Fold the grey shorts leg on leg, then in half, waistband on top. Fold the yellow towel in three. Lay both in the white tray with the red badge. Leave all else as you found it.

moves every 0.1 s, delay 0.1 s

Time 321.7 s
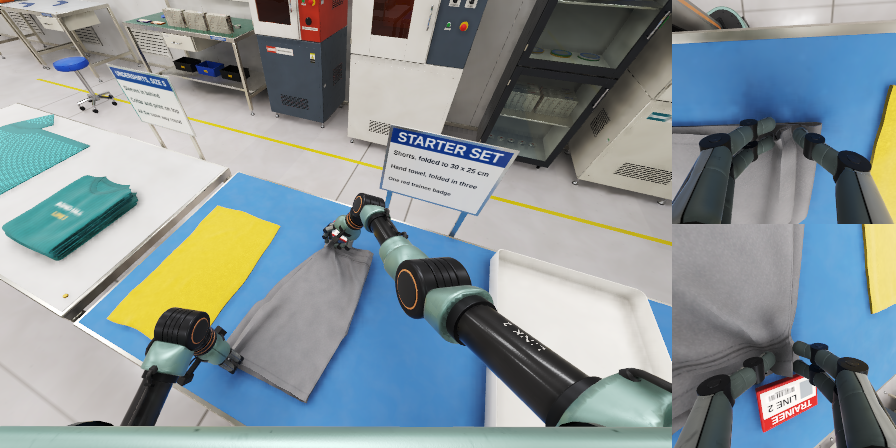C551 R496680377458589516428456554021t500480646i512519647m488518647e539600295 L428685286504600498412504548021t500519646i512482647m488482646e414626209 E500550

R496497501502500500500t500497500i500503500 L498499501t500503500i500497500
R496498501503500501500t500495500i500505500m500506500 L498499501t500504500i500496500m500496500
R496497501m500504500 L498499500t500504500i500496500m500496500
R496497500502500500500t500495500i500506500m500506500 L498499500t500505500i500495500m500495500
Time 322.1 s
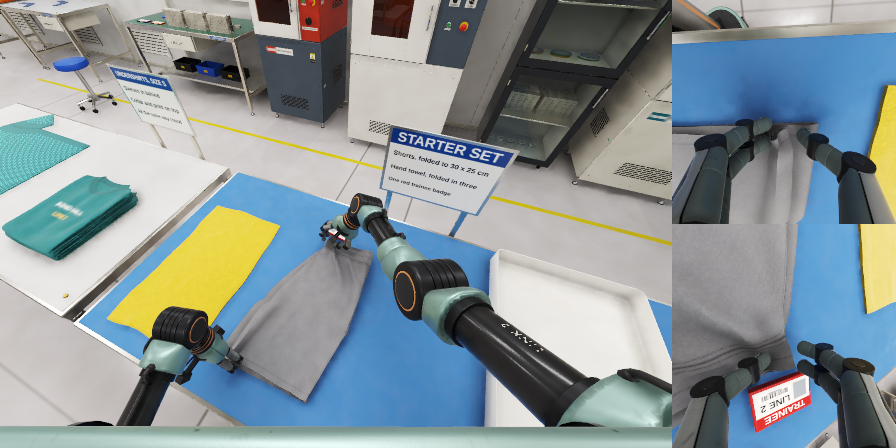C551 R495679378457589518428455553030t500476646i512523647m488523647e538601294 L427685287504600498412505548028t500523646i512478647m488478647e413626209 E500550

R497497501502501500500i500504500m500503500 L499499500
R497498501502501501500t500495500i500505500m500505500 L498499500t500506500i500496500m500496500
R497497501503500501500 L498499500i500497500m500497500
R498498500 L499499500t500505500
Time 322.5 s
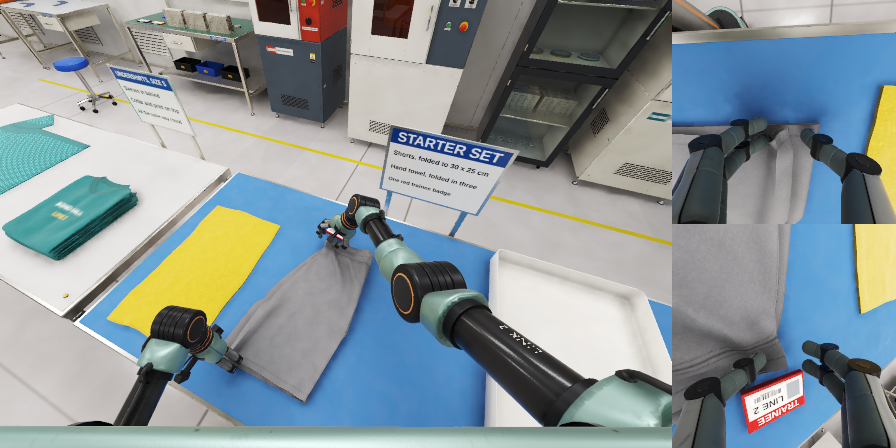C551 R493679379457588521429452552042t500470646i512529647m488529647e537602293 L426685287504600498412504548039t500528646i512473647m488473647e411625210 E500550

R499498499
hold
R501498499 Lt500502500
R502495499499500502500 L500496500
